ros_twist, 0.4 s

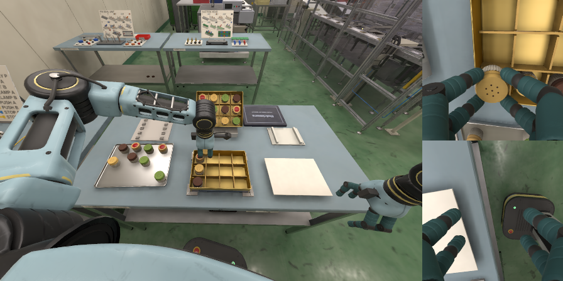R 347 -363 972, 0 0 -100, -100 -8 0, 70, tips 19 -43 131, 19 43 131, -19 43 131, -19 -43 131. L 459 130 947, 15 5 -99, -96 -23 -16, 17, tips 19 16 131, 19 -17 130, -19 -18 131, -19 17 130. Base. Head 15 50. Camera 128 18 1428, 62 17 -77, 26 -97 0

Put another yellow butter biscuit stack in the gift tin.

right_twist: {linear: {x: 0.000, y: -0.001, z: -0.001}, angular: {x: 0.00, y: 0.00, z: 0.00}}
right_gripper: {position: 0.069}
right_thumb: {thumb_x: 0.000, thumb_y: 0.000, thumb_z: 0.000}
right_index: {index_x: 0.000, index_y: 0.000, index_z: 0.000}
right_middle: {middle_x: 0.000, middle_y: 0.000, middle_z: 0.000}
right_ring: {ring_x: 0.000, ring_y: 0.000, ring_z: 0.000}
left_twist: {linear: {x: 0.017, y: -0.037, z: -0.101}, angular: {x: 0.00, y: -0.02, z: 0.00}}
left_gripper: {position: 0.002}
left_thumb: {thumb_x: 0.000, thumb_y: 0.000, thumb_z: 0.000}
left_index: {index_x: 0.000, index_y: 0.000, index_z: 0.000}
left_middle: {middle_x: 0.000, middle_y: 0.000, middle_z: 0.000}
left_ring: {ring_x: 0.000, ring_y: 0.000, ring_z: 0.000}
cmd_vel: {linear: {x: 0.000, y: 0.000}, angular: {z: 0.000}}
head: {pan: 0.00, tilt: 0.00}
